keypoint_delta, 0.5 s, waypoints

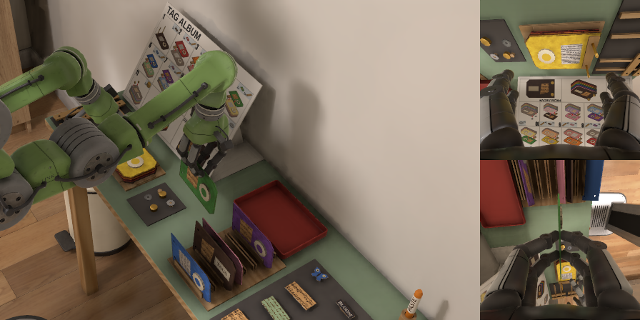R -7 1045 1052, -9 100 -5, -83 -10 -55, 0, tips 19 -6 146, 18 6 146, -18 6 146, -18 -6 146. L -201 1122 1243, 42 88 23, -52 2 85, 126, tips 18 79 144, 18 -79 144, -18 -79 144, -18 79 144. Base. Camera 1239, 5 70 72, 100 -8 0

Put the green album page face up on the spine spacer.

R469516585441489473440479479t500512494i500483491m500482491r500516491 L491504440570446529552447518t500510493i500490493m500490493r500510493 B500500500
